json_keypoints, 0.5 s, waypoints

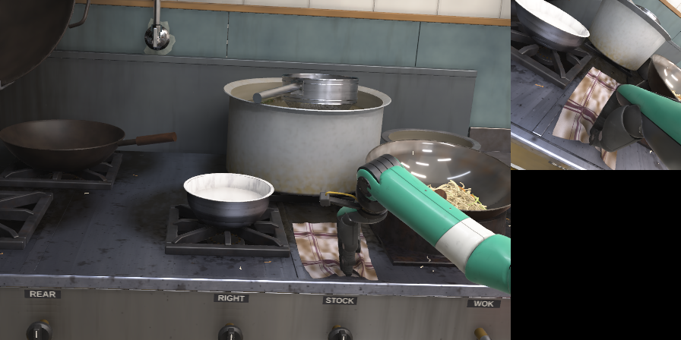R 500 -160 822, 2 -2 -100, 68 -73 2, 0, tips 21 50 154, 25 65 155, 9 55 89. Camera -270 1067 1442, 62 -73 -29, -75 -66 6
{"arm": {"points": [498.0, -158.5, 941.5, 493.4, -153.1, 821.3, 507.0, -167.8, 821.8], "thumb": [20.6, 50.0, 154.2], "index": [25.0, 65.2, 155.2], "middle": [8.7, 54.7, 88.5]}}

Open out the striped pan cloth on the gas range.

{"arm": {"points": [501.8, -163.1, 966.3, 497.1, -158.1, 846.1, 510.7, -172.8, 846.6], "thumb": [21.7, 54.7, 152.1], "index": [25.5, 61.5, 154.0], "middle": [8.7, 54.7, 88.4]}}
